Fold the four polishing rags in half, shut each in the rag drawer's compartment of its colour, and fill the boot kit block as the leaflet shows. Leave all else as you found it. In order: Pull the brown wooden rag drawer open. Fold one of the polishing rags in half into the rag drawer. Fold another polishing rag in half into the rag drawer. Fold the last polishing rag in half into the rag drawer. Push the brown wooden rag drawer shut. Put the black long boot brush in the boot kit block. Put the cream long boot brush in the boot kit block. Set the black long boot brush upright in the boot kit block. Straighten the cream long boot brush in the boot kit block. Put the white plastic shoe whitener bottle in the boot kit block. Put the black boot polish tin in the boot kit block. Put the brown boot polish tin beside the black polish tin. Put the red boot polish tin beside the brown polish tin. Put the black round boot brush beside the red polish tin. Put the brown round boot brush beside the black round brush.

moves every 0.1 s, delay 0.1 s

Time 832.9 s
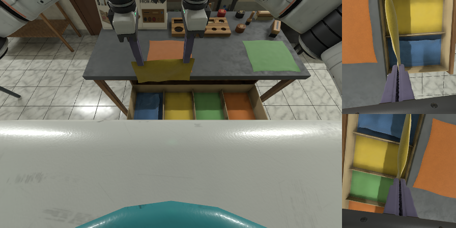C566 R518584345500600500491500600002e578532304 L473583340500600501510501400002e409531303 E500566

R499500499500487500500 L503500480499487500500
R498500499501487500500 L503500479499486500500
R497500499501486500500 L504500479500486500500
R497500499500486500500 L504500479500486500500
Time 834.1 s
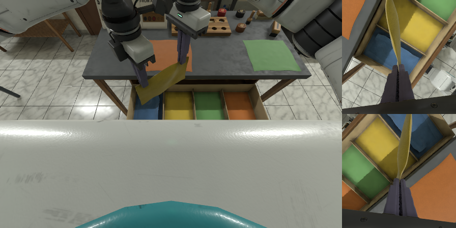C566 R513584344500600500434500575002e574531305 L479584315499600501566501425002e406531302 E500566

R493508499500487500500 L508508484500486500500
R492508499500486500500 L509509486500486500500
R491509499501486500500 L509509486500486499500
R491510499501486500500 L509510487500486499500
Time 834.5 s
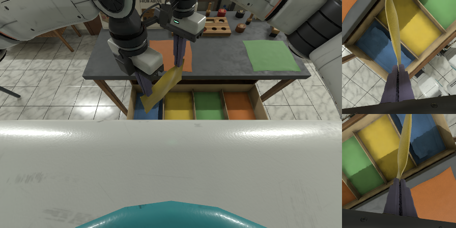C566 R509588344501600500420500560002e572533305 L482587308499600501580501440002e408533303 E500566

R491511499500487501500 L509511488499487500500
R490512499500487501500 L510512489499487500500
R490513499500486500500 L511513490500486500500
R491513499500486500500 L510514492500486500500
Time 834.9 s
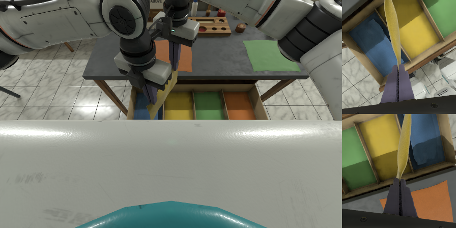C566 R505593343500600500409500542002e568536306 L486592303499600500591501459002e412536305 E500566

R490514499500486500500 L510514493500487500500
R490515499501487500500 L511514494500487500500
R490515499501487500500 L510515494500486499500
R491517499500488500500 L509517495500487499500
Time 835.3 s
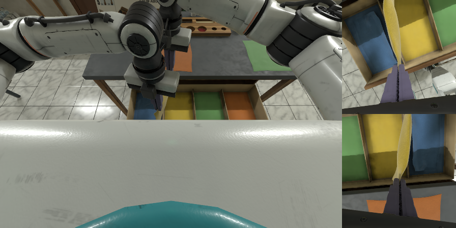C566 R500599343500600501402500522002e565539306 L491599300499600500598501478002e416540306 E500566

R492519499500489500500 L508519496500489500500
R493521499500491501500 L507522497500492500500
R495523499500493501500 L505523499500494500500
R497524499500495500500e496508499 L503523499500495500500
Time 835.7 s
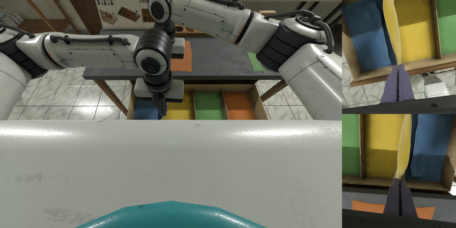C566 R497608343500600500400500506002e562543305 L494608298499600500600501494002e419546306 E500566

R498523500 L503522500
R499519500501499500500 L501520500501499500500
R499516500 L501516500
R499511500 L501511499
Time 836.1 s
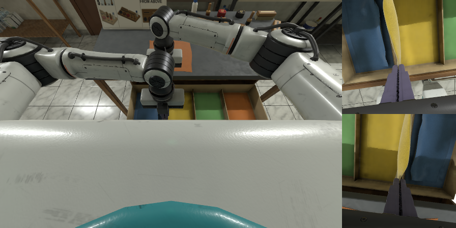C566 R496618343500600501400500502002e561547304 L495618298499600500600501497002e420550305 E500566

R500507500 L500507500
R500504500
hold
hold
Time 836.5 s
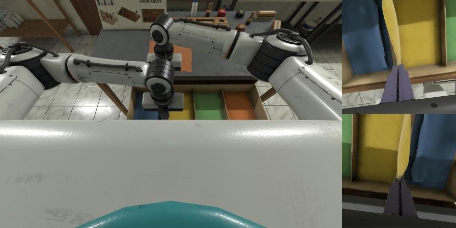C566 R496621343500600501400500503002e561548304 L495620298499600500600501497002e420551304 E500566

hold
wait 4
R500501500 L500502500500499500500
R501502500 L500503500
R501505500499500500500 L501505500
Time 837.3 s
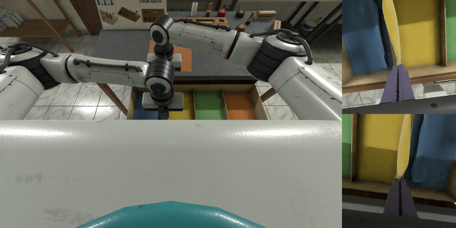C566 R496621343500600501400500503002e561548304 L495621298499600500600501498002e420552304 E500566

R502506500 L502507500
R504508500 L504509499
R506510500500500501500 L505510499
R507511500 L507512500500500501500
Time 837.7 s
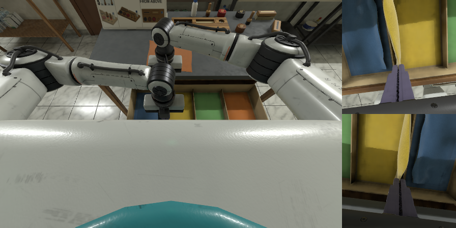C566 R497624343500600500400500503002e562550304 L496624297499600500600501498002e422554304 E500566

R509512500500500501500 L509513500500500502500
R511512501500499502500 L510512500
R511511500500499502500 L511510500500500501500
R512511500500500502500 L512510500500500502500
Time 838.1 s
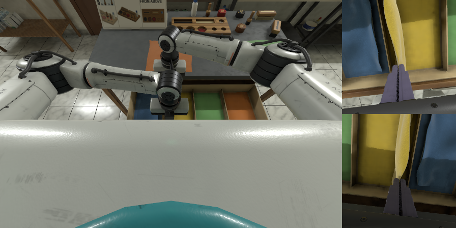C566 R502629343497600500400497502002e567553303 L500629297497600500600503498002e428557304 E500566

R512511500500500502500 L512511500500500502500
R512511500500500502500 L512511500500500502500
R512511500500500502500 L512510500500500502500
R512511500500500502500 L512510500
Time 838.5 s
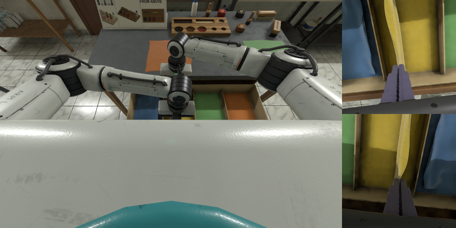C566 R507634343494600500400494502002e573556301 L506634297493600500600507498002e436559304 E500566

R512511500500500502500 L511511500501500502500e517502500
R511511500500500502500 L511511500
R511510500500500502500 L513510501500500502500
R511510500500500502500 L512511500
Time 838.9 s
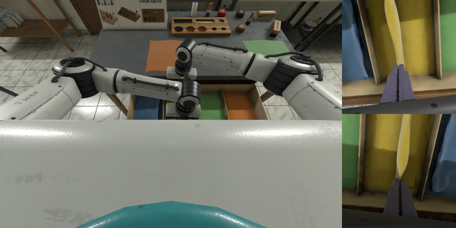C566 R512639342491600501400491502002e578558299 L511639297490600500600510498002e444561303 E500566

R511511500500500503500 L512511500500500502500
R512511501 L512511500
R512510500500500502500e510501496 L512510500500500502500
R512510500500500502500 L512510500501500502500
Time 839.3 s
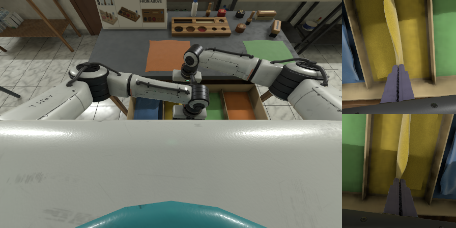C566 R517644342488599501401488502002e583560296 L516644297487599500599513498002e451563301 E500566

R512510500500500502500 L512511500501500502500
R511510500500500502500 L510511500
R509509500500500502500 L509508500500500501500
R508508500 L508507500500500501500
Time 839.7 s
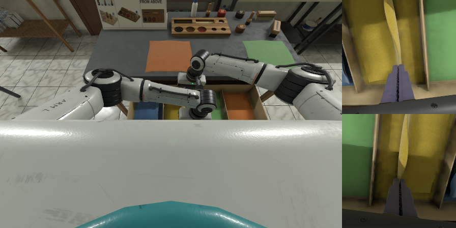C566 R522648342485599501401485502002e587562294 L521649297484599500599516498002e458565299 E500566

R506506500500500501500 L507506500500500501500
R504503500 L504504500
R503502500500500501500 L503502500
hold
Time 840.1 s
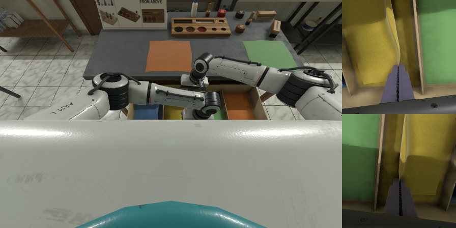C566 R524651342484599501401484503002e589563293 L523651297483599500599517498002e461566297 E500566

hold
hold
R500500500500500500515 L500500500500500501514
R500500500500500500513 L500500500500500501513
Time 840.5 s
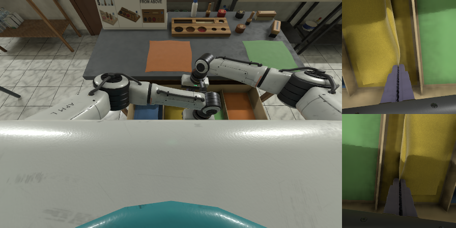C566 R525651342483599501401483503002e589563293 L524651297483598500598517498002e462566297 E500566

hold
hold
hold
hold
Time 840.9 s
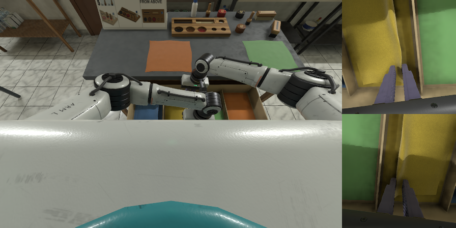C566 R525651342483599501401483503015e589563293 L524651297482598500598518498015e462566297 E500566

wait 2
R502499500e504504500 L502498501e500504502
R504496500500500500504 L504495501500500500504e501502503
R505491500500500499500 L505490500500500499500
R504485501501500498505 L506484500500500498505
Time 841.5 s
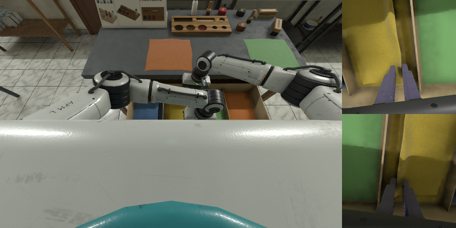C566 R526646342484599501401484503015e591561293 L525646297483599500599517498015e462564298 E500566

R503483500500500497500 L503481500500500497500
R502480501500500496505 L499479499500500496505
R497478501500501496500 L494478499500501496500
R493477500499502496505 L491477499500502496505
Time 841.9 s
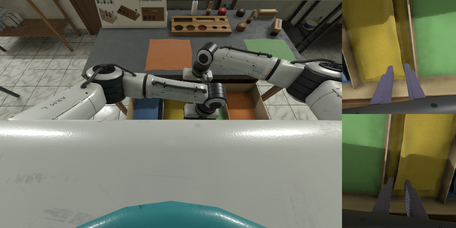C566 R526638343489599501401489503026e591557295 L525637297489599501599511497025e457561301 E500566

R491478501499503496500 L487478499499503496500
R491479501500503496505 L485479499499503496505
R491479501500503496500 L485480499500503497500
R491479501500503496503 L485480499500503497504e479489505
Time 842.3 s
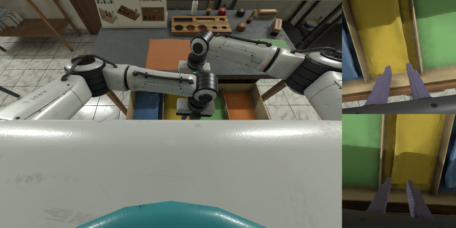C566 R523628343495600501400495508036e587552298 L519628296495600501600505493035e447558304 E500566

R492482501499503496500 L487482499499503497500e480489504
R492485501499502497500 L489485499499502498500
R495490500500501498500 L493489499500501499500
R497493500 L496493499500501499500
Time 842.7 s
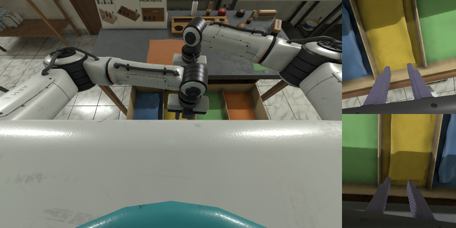C566 R520622343500600501401500511039e582549301 L514621296499600501599501489039e440555306 E500566

hold
R499499501500501500504 L499500500499500500504
hold
R500500500 L500500500
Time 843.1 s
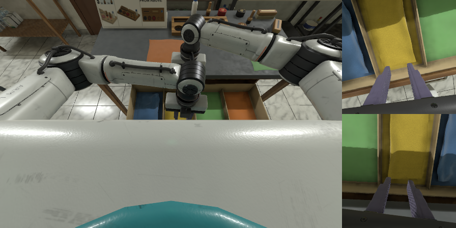C566 R519621344500600501401500512039e581549301 L513621296499600500599501489039e438554306 E500566

hold
R500500500500500500497 L500500500500500500497
hold
hold
R501499500500501500500 L499499501500501500508
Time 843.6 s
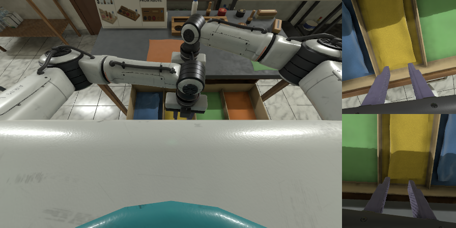C566 R519621343500600501401500512040e581549301 L513621296499600500599501489040e438554306 E500566

R502497500500502500505 L498497501500503500504
R504494500500504500500 L496495502500505500500
R506492500500507500508 L494493502501507500504
R507490501500509499500 L492490504501509500500
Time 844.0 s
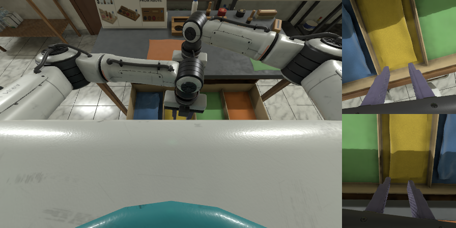C566 R521619343500600501402500518045e583548301 L512618297500600500598501482048e437553306 E500566

R507487501499511499506 L490488506500511500503
R508485501499513500500 L488486507500513500500
R510484502500514500500 L487484509500514500500
R510483502500514500500e508489500 L487483510500515501500
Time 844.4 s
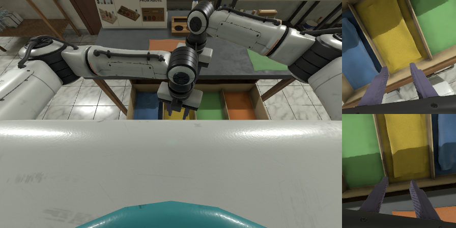C566 R525612344500600500407500537051e586545300 L507612300500600501593500463051e431549307 E500566

R509483502500514500500 L487484512500515501500
R508483503500515500500 L487484513500515500500
R507484503500515500500 L486484514500515500500
R507486502500515500500 L487485516500515501500
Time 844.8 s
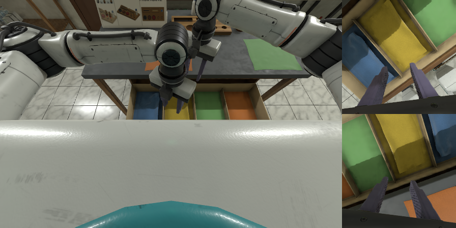C566 R528604345500600501418500557051e588541300 L501604306500600501582501442051e425543307 E500566

R506487503500515500500 L488487518500515501500
R506489504499515500500 L487489519500514500500
R505491503499515499500 L487491520500514500500e489489498
R504493503500515499500 L487493522500515500500
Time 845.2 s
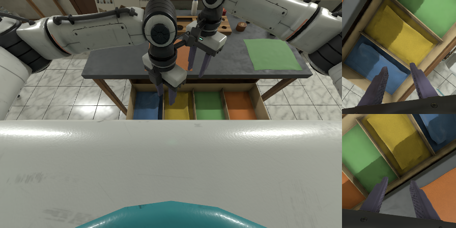C566 R531600346501600500433501574051e589539300 L496600314500600501567501426051e421539307 E500566

R503496504500515500500 L488496523500515500500
R503498504500515500500 L489498524500515500500
R502499504500514500500 L490498525501515500500
R501499504500514500500 L489499526501515500500
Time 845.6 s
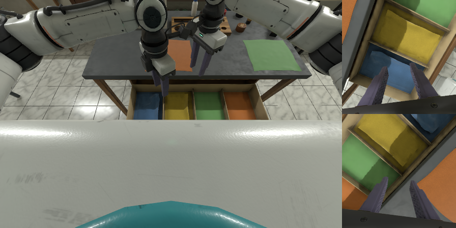C566 R532599348501600500452500588051e589539300 L491599325500600501548500412051e418538306 E500566

R501500505500515500500 L489500527500515501500
R500500506500515500500 L490500528500515501500
R499500506500515500500 L491500529501515500500
R497500507500515500500 L491500531501515500500
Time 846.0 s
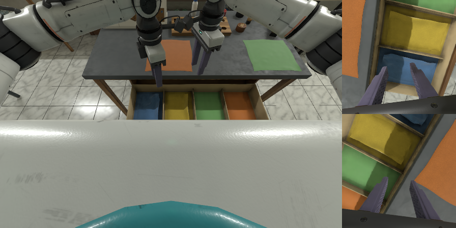C566 R532599350500600499473501596051e587539300 L487599337500600500526500403051e418537307 E500566

R496500508500514500500 L490500533501515500500
R495500512501513500500 L491500534501514500500
R493500515501512500500 L491500534501512500500
R493500517500510500500 L491500533501509500500
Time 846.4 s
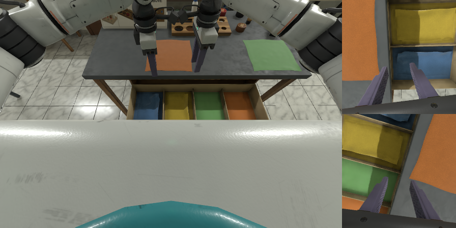C566 R530599355500600500494500600051e582539302 L483599352500600500505500400051e423536308 E500566

R493500518500507500500 L491500531501507500500
R494500517500505500500 L493500526501506500500
R495500515501503500500 L494499521501504500500
R496499512 L496499515
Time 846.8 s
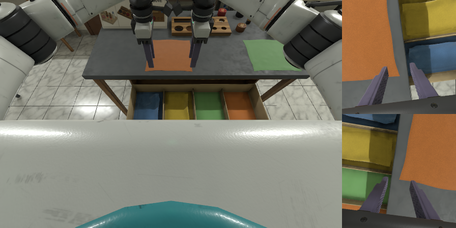C566 R528599362500600499502501600051e574538304 L480599364500600500496500400051e429535309 E500566

R497499509 L498500509
R498500505500500500500 L499500504
hold
hold
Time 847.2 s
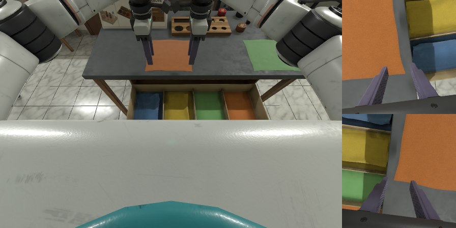C566 R527599365500600499503501600051e571537305 L479599366500600501496501400051e430535309 E500566

L500500500
B501500500
B509500501
B524500502
B539500503
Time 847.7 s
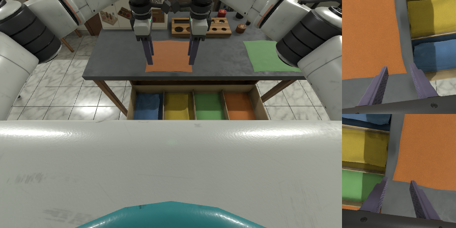C565 R527598365500600500503500600051e571538306 L479598367500600502496502400051e430535310 E500566

B545500503
B542500503
B530500502
B514500501
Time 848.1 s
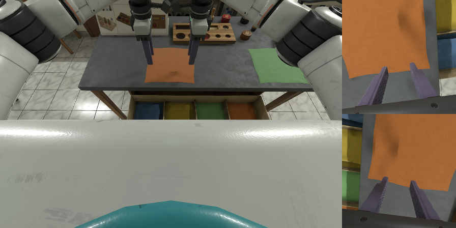C566 R527599365500600499503501600051e571537304 L479599366500600501496501400051e430535308 E500566

hold
hold
hold
hold
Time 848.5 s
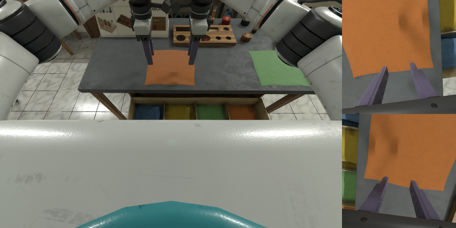C566 R527599365500600499503501600051e571537305 L479599366500600501496501400051e430535309 E500566

hold
hold
R500503501 L501503502
R500507503 L501507504
R500512506 L501512507
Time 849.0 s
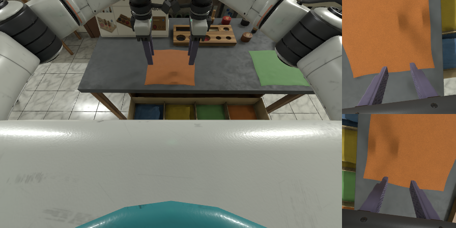C566 R527600365500600499503501600051e571538305 L479600367500600501496501400051e431536309 E500566

R500515508 L501515509
R500517509 L502517510
R499518508 L502518510
R500519506 L501518508
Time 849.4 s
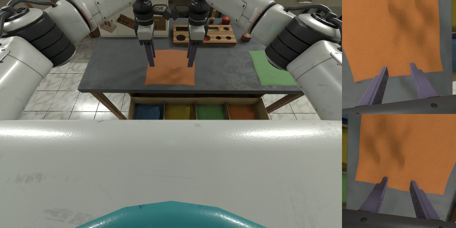C566 R527608369500600499503501600051e566541305 L480607371500600501496501400051e438539309 E500566

R499518505 L501517505
R500514503 L501514503
R500509501 L500509502
R500504500 L500504500
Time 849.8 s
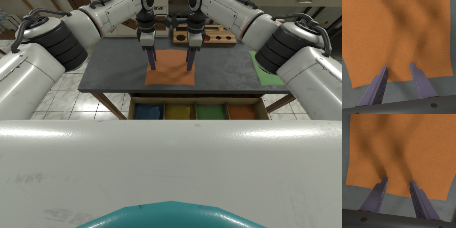C566 R527614370500600499503501600051e563543305 L481613373500600501496501400051e441541309 E500566

R500501500
hold
hold
hold
R500501500 L500502500
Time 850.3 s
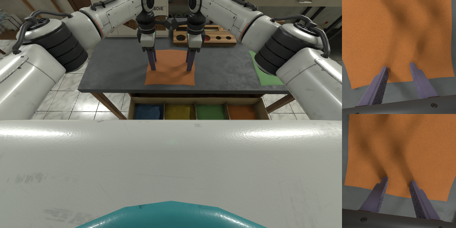C566 R527614370500600499503501600051e563544305 L481614373500600501496501400051e441542309 E500566

R500503500 L500503500
R500504500 L501503500
R500503500 L501503500
R500504500 L500504500
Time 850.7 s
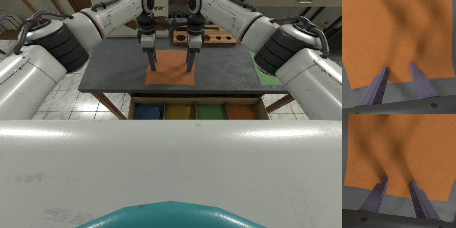C566 R527615370500600500503500600051e563544305 L480614373500600501496501400051e441542309 E500566

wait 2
R500504500500500500493 L501505500500499500494
hold
L501504500500500500494
R500504500500500500504
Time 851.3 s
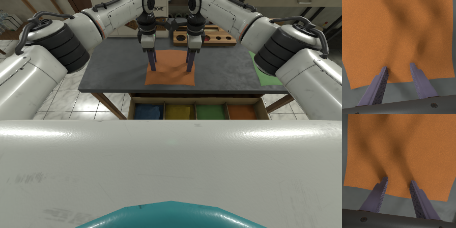C566 R527615371501600500503500600051e563544305 L480614373500600501497501400051e442542309 E500566

hold
hold
R500505500500501500493 L500504501500500500492
hold
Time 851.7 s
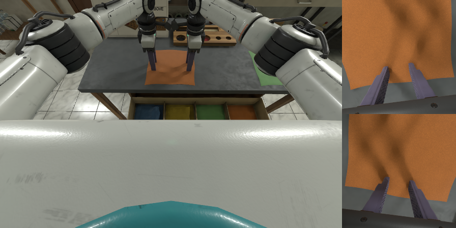C566 R527615370501600500503500600045e563544305 L481614373500600501497501400045e442542309 E500566

hold
R500504500500500500504
R500504501
hold
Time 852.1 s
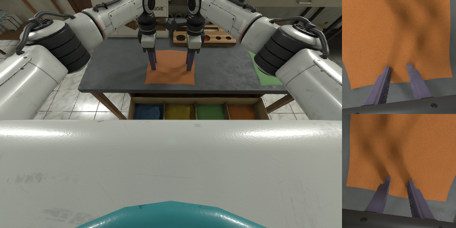C566 R527615370501600500503500600039e563544305 L481614373500600501497501400038e442542309 E500566

R500505501500500501492 L500504501500500499493
hold
R500504501500500500500
hold
